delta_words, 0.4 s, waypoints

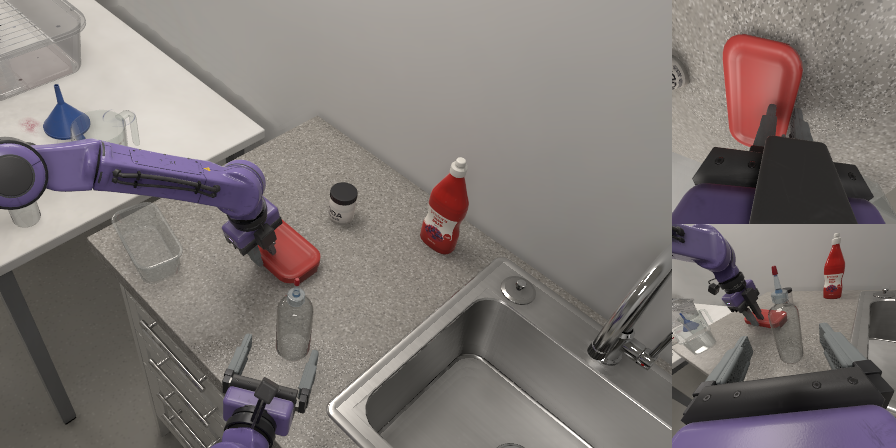R -14 860 531, 23 14 96, 97 0 -23, 94. L -60 943 801, 17 97 17, -69 25 -68, 23. Camera 975, 6 73 68, 100 -8 0

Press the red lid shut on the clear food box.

R right 0 L down 1 tipaway 0 close 11
